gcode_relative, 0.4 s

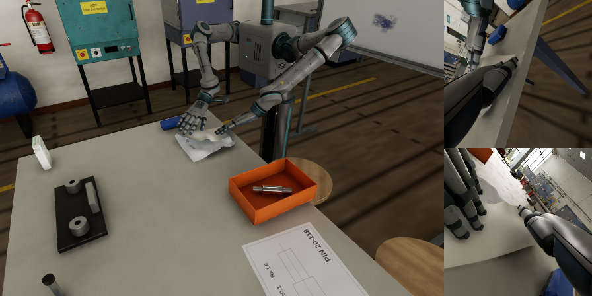R 626 201 883, 32 6 -94, 79 54 30, 27, tips 56 104 74, 27 141 92, 4 150 97, -18 142 92, -39 120 81. L 486 327 864, 15 12 -98, -68 74 -1, 27, tips 55 -104 74, 27 -141 92, 4 -150 97, -18 -142 92, -39 -120 81. Camera 1102 1032 1492, -48 -65 -59, -80 60 -2

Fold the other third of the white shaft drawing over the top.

T1 G91 G1 X-14.3 Y13.0 Z-15.9 A3.6 B-1.3 C-3.3 S26.2
T2 G91 G1 X0.0 Y0.0 Z0.0 A0.0 B0.0 C0.0 S22.7
T2 M100 (index) -0.9 2.2 0.9
